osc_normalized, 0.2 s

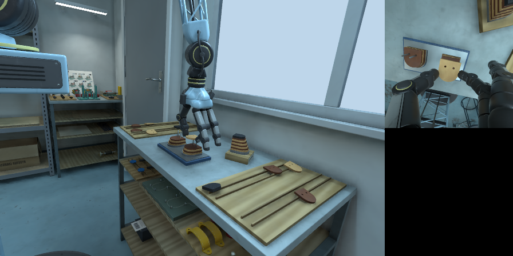R 558 -56 96, 4 8 -100, 17 -98 -7, 43, tips 0 -35 176, 30 98 176, 0 31 178, -30 98 176. Base. Camera 134 -631 307, 57 78 -25, 81 -58 7

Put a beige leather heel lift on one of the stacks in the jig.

[0.001, -0.007, 0.000, -0.003, -0.047, 0.013, 0.63, 0.000, 0.000, 0.000, 0.000, 0.000, 0.000, 0.000, 0.000, 0.000, 0.000, 0.000, 0.000, 0.000, 0.000, 0.000]
